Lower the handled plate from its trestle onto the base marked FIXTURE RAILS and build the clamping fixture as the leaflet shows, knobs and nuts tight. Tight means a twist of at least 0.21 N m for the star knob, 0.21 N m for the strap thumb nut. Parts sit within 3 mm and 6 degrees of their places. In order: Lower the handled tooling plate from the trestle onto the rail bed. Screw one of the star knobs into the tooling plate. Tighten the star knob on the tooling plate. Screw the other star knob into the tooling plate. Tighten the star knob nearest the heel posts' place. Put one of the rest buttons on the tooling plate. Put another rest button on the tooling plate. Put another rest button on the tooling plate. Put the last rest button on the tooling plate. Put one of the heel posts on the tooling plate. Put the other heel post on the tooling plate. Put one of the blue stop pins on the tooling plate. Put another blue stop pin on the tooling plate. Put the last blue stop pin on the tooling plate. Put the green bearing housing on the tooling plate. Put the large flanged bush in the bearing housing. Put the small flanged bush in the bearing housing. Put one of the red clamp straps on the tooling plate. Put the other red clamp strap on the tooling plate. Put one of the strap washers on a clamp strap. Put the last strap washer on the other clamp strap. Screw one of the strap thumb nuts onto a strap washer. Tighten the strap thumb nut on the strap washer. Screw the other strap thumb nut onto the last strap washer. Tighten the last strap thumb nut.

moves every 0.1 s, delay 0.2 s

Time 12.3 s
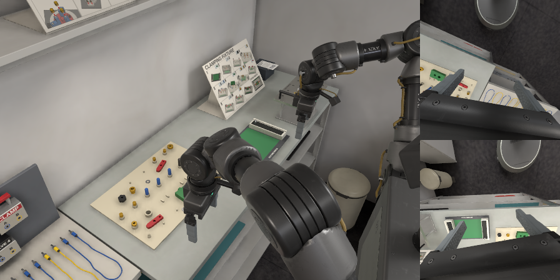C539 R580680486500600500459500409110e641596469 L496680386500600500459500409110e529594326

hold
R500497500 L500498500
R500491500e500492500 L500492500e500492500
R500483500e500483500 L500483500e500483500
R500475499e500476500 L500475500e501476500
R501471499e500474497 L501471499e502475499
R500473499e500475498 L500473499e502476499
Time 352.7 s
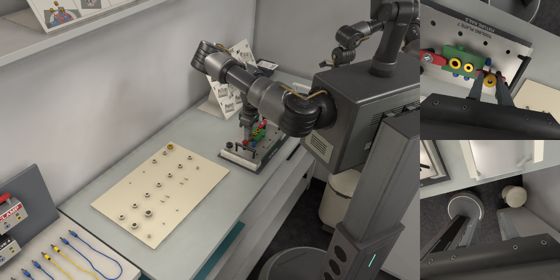C539 R642714587500600500557500582043e696621598 L543737545500600500452500412027e500632520

L500500500500501500507
hold
hold
L500498500
L499492500500498500500
L497485500500495500503
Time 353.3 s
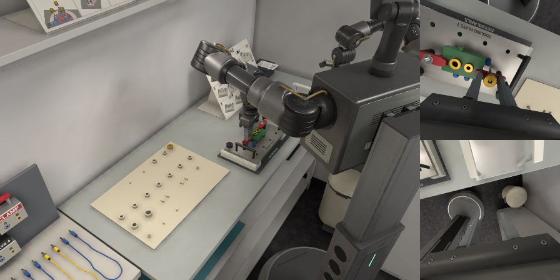C539 R642714587500600500557500582043e696621598 L543737545500600500451500413034e500632520

L486484501500487500500
L474487502500478500500
L459495503500469500500
L451501504500463500500
L446506504500460500500
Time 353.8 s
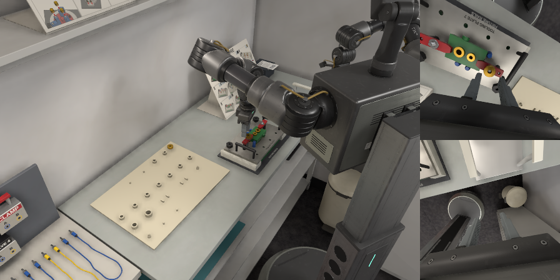C539 R642715587500600500557500582043e696621598 L538732545500600500466500406037e496628516

L446507504500459500500
L447508504500459500500
L448509504500460500500
L449509504500460500500
L447509505500460501500e492509488
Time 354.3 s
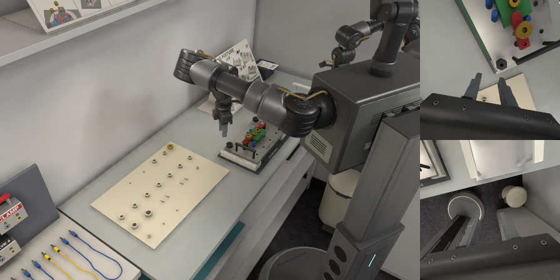C539 R642714587500600500557500582043e696621598 L512734547501600500532500405037e485632503

L447509505500459501500
L447509505500460501500
L447509504500459500500
L448509504500460500500
L448509504500460501500
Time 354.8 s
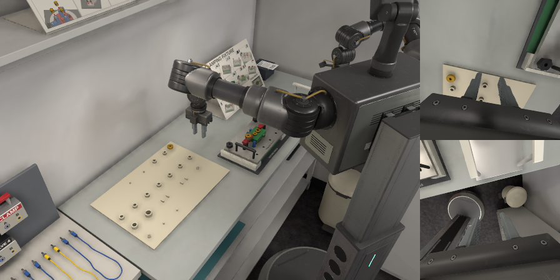C539 R642714587500600500557500582043e696621598 L486739550500600500586499448037e481638497

L449510504500461501500
L455511504500467501500
L464512503500474501500
L478513503501485501500
L490513502
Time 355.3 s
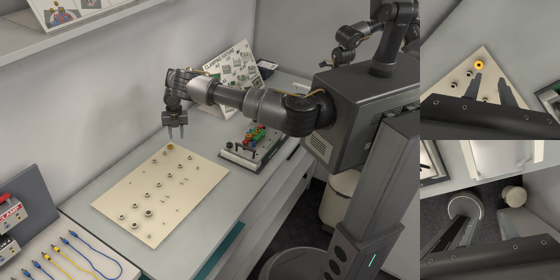C539 R642714587500600500557500582043e696621598 L461743551501600500599499513037e483647501

L497509501
hold
hold
hold
L500510501
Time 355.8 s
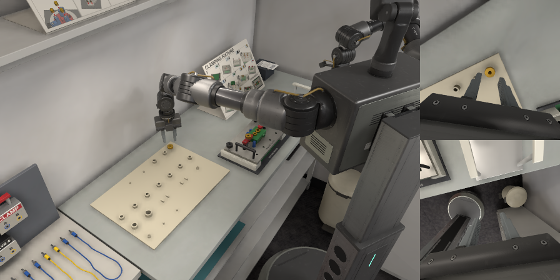C539 R642714587500600500557500582043e696621598 L455748552500600500597500526037e486652505

L500520501
L500527500499500500500
L499523500
L500515500
L500506500
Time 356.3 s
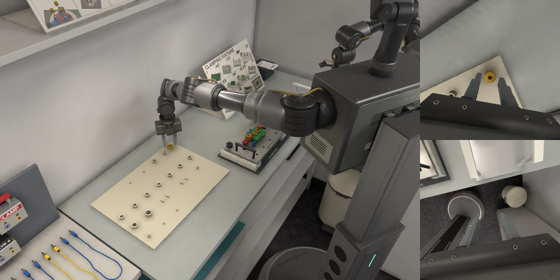C539 R642714587500600500557500582043e696621598 L455756552500600500597500526037e489658507

hold
hold
L500500500500500500463
hold
L500500500
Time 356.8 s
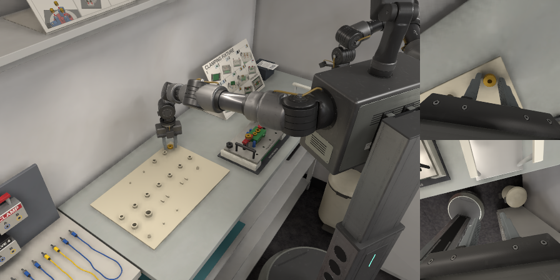C539 R642714587500600500557500582043e696621598 L455759552500600500597500526037e491661509

hold
hold
hold
L500491500
L502482500500499500500
L511475502500492500500
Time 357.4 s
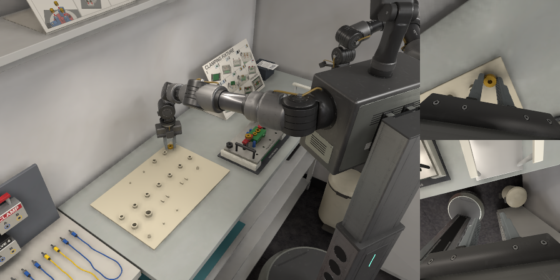C539 R642714587500600500557500582043e696621598 L455759552500600500597500526027e491661509

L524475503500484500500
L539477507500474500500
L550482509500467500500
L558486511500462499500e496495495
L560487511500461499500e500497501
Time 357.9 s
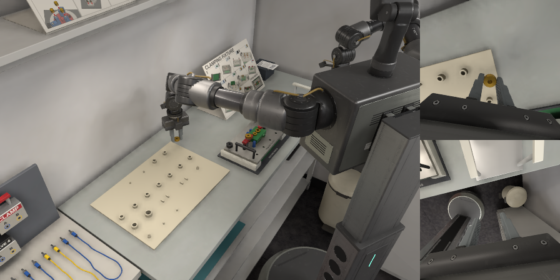C539 R642714587500600500557500582043e696621598 L465748554500600500587500550027e485652503

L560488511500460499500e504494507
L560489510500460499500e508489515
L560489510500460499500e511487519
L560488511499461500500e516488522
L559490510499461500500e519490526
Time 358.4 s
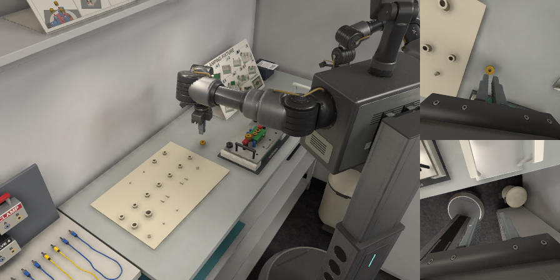C539 R642714587500600500557500582043e696621598 L495741560500600501537499593002e485649503

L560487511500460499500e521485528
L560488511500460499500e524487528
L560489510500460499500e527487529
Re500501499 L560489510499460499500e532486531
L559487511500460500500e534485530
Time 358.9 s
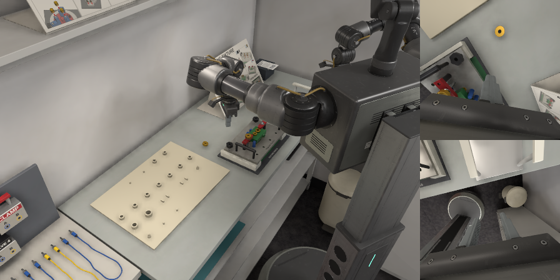C539 R642715587500600500557500582043e696620598 L524736565500600500471500596000e494643516

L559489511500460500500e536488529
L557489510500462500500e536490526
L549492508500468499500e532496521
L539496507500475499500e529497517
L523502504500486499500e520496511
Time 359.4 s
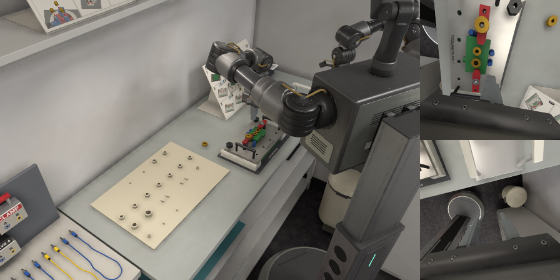C539 R642715587500600500557500582043e696621598 L553730570499600500418499557000e511637530

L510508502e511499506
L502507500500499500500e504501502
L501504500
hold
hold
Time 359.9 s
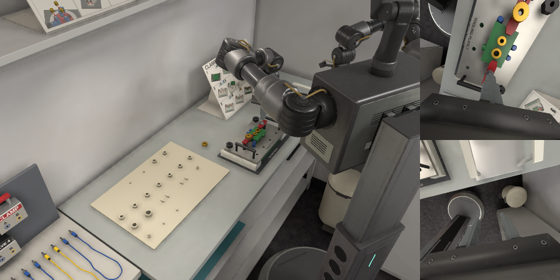C539 R642715587500600500557500582043e696621598 L561732572500600500409500542000e520636536

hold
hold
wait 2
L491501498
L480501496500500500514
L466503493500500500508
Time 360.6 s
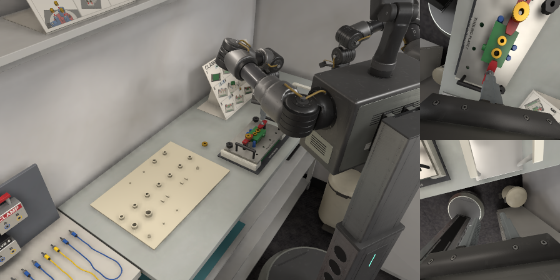C539 R642714587500600500557500582043e696621598 L562732572500600500409500542000e521636536

L456505492500500500512
L447508490
L444511490500500500513e467502476
L443513489e467503474
L444513489500500500507e471504475
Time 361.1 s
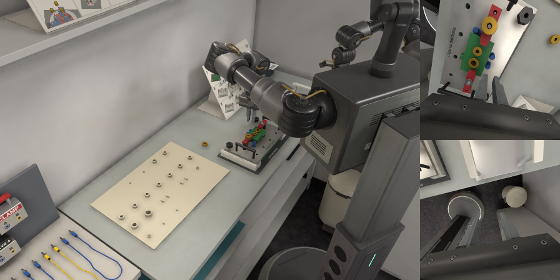C539 R642714587500600500557500582043e696621598 L545734569500600500409500542012e509637528

L443514489e473506475
L444513490500500500511e477505477
L444514490e479508478
L445513490e481506480
L452514491
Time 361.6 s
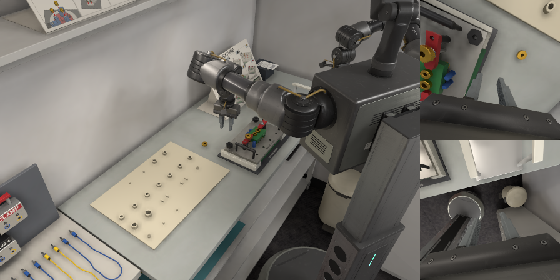C539 R642715587500600500557500582043e696621598 L517741563500600500409500542038e495639516

L462515492
L477515495
L490513499
L498509500
L500504500
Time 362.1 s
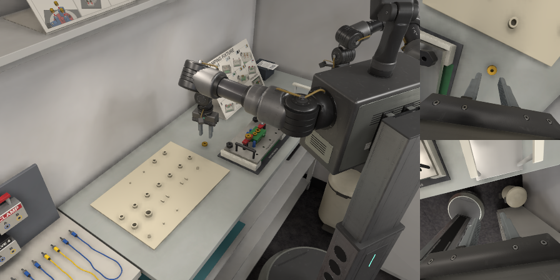C539 R642714587500600500557500582043e696621598 L495748559500600500409501542037e488643509

L500501500
hold
hold
L500510500
L500520500
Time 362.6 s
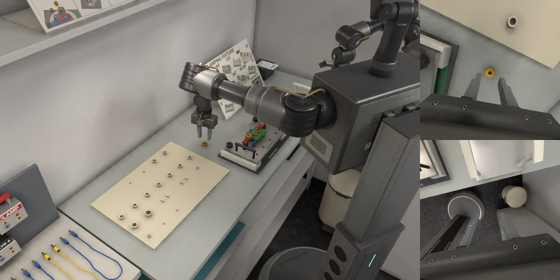C539 R642714587500600500557500582043e696621598 L494750559500600500409500542037e489645509

L500526499
L500522500
L500515499
L500506500
hold
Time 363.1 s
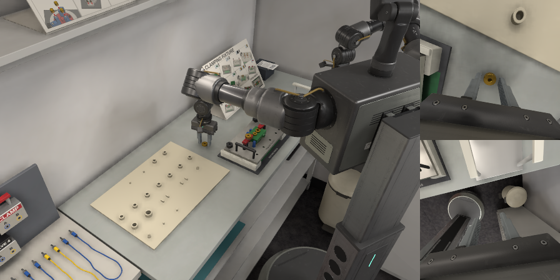C539 R642715587500600500557500582043e696621598 L494760559500600500409500542037e490652511

hold
L500500500500500500463
L500500500
hold
hold
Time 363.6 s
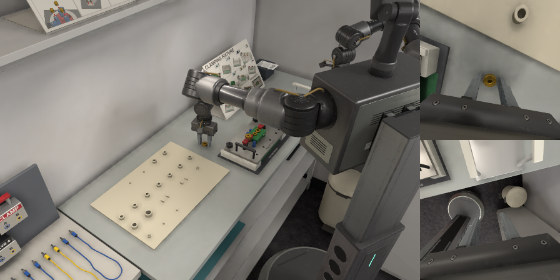C539 R642714587500600500557500582043e696621598 L494761559500600500409500542030e491653511

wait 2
L500491500
L502482500
L508473502e497479499
L517470502e500476500
L531470506e505478507
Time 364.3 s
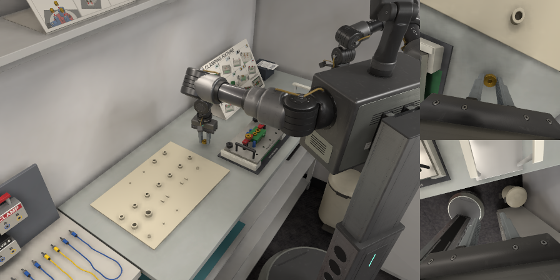C539 R642715587500600500557500582043e696621598 L495756560500600500409500542026e490651510

L545473509
L553478510
L557481510
L558482511e521489523
L558482511
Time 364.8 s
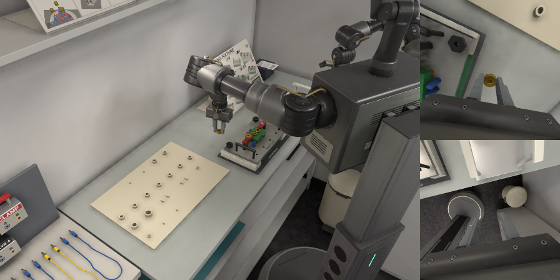C539 R642715587500600500557500582043e696620598 L514743563500600500409500542026e493641514

L558482510
L558482510
L558482511
L555483511e535490524
L547487509e532492520
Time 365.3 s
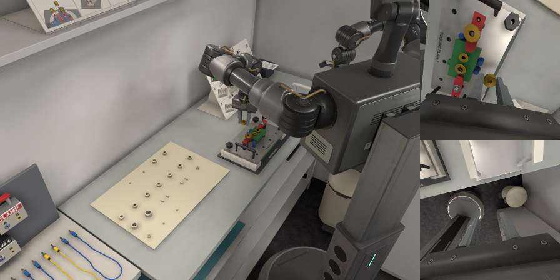C539 R642714587500600500557500582043e696621598 L543734568500600500409500542026e506637526

L537492506e526495515
L522501503
L510506502
L503507500
hold
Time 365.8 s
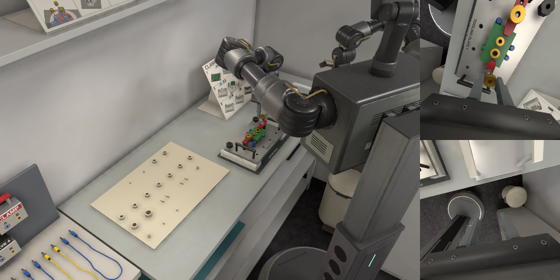C539 R642715587500600500557500582043e696621598 L561731572500600500409500542026e520635535

hold
hold
L500504500
L500508500
L499511500
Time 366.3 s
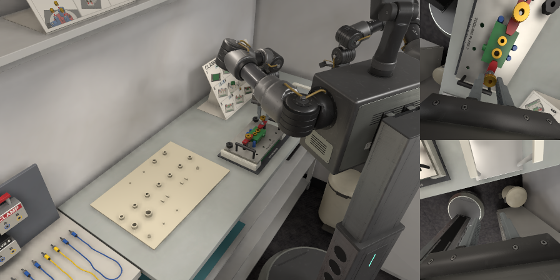C539 R642714587500600500557500582043e696621598 L562732572500600500409500542026e520636536

L499509500
L500506500
hold
hold
hold
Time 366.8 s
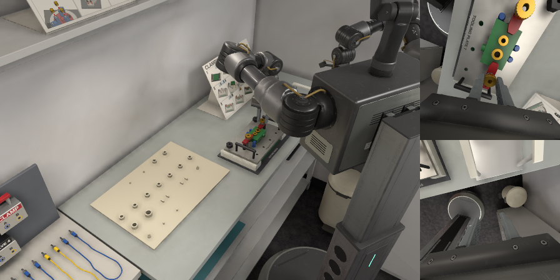C539 R642714587500600500557500582043e696621598 L562736572500600500409500542027e521639536

L500500500500523500500
L500501500500546500500e505489502
L500501500500559500500
L500501500500559500500
L500501500500559500500e507486502
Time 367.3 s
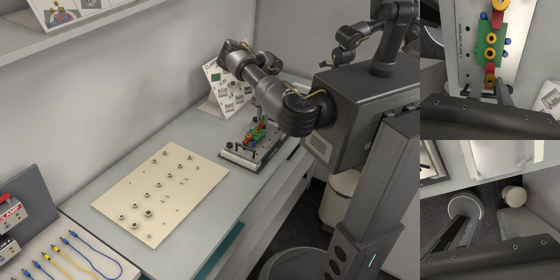C539 R642714587500600500557500582043e696621598 L562736572500600500432500574026e522637536

L500500500500559500500
L500500500500559500500
L500500500500559500500e509485502
L500500500500560500500e505491501
L500500500500560500500
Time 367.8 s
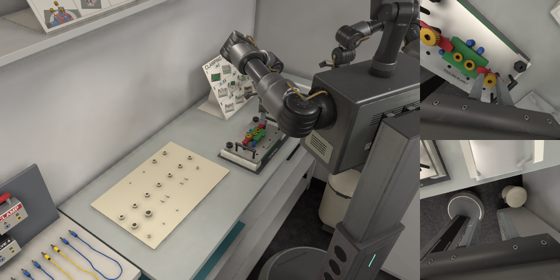C539 R642714587500600500557500582043e696621598 L562736572500600500527500596026e525631537

L500500500500560500500e500500500
L500500500500559500500
L500500500500559500500e499502500
L500500500500559500500
L500500500500560500500e499503500
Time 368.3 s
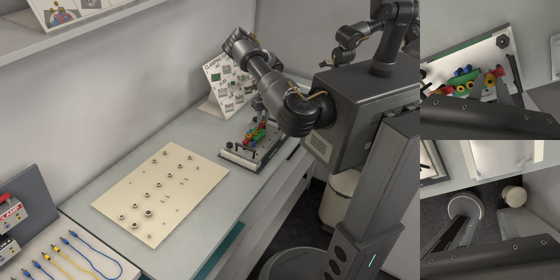C539 R642714587500600500557500582043e696621598 L562736572500600500596500527026e527628538

L500500500500560500500
L500500500500559500500e499503500
L500500500500559500500e499502500
L500500500500559500500e499503500
L500500500500559500500e500500500
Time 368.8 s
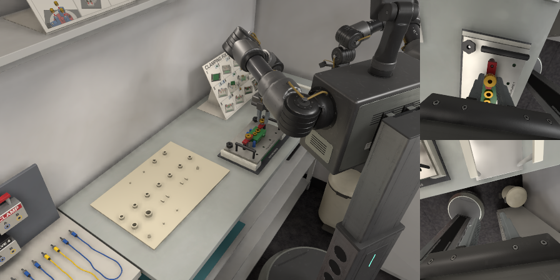C539 R642714587500600500557500582043e696621598 L562736572500600500573500432026e528627538

L500500500500560500500e501498500
L500500500500560500500e500500500
L500500500500559500500
L500500500500553500514
L500500500500514500507
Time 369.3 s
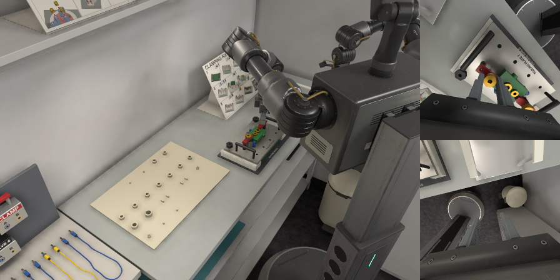C539 R642714587500600500557500582043e696621598 L562736572500600500479500402026e527627538

L500500500500472500500
L500500500500445500500
L499500500500439500500
L499500499500439500500
L500500500500439500500
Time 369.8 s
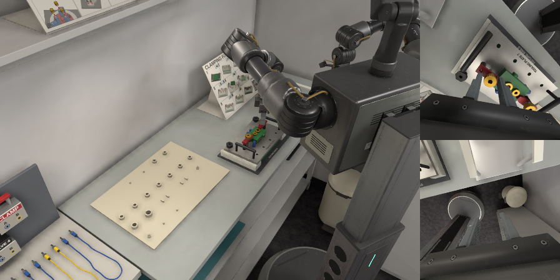C539 R642715587500600500557500582043e696621598 L562736572500600500496500400033e526629538

L501500499500440500500
L501500500500440500500
L500500500500440500500
L500500500500440500500
L499500500500439500500
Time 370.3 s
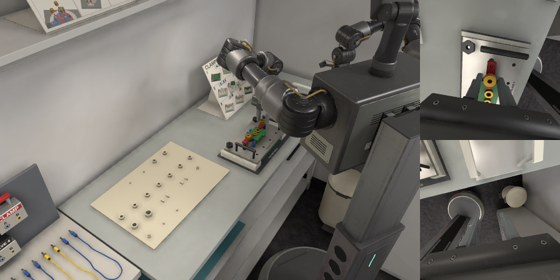C539 R642714587500600500557500582043e696621598 L562736572500600500584500446033e522636536

L500500500500439500500e497510499
L500500500500439500500e499502500
L501500500500440500500e501498501
Re500501500 L500500499500440500500e501498501
L500500499500440500500
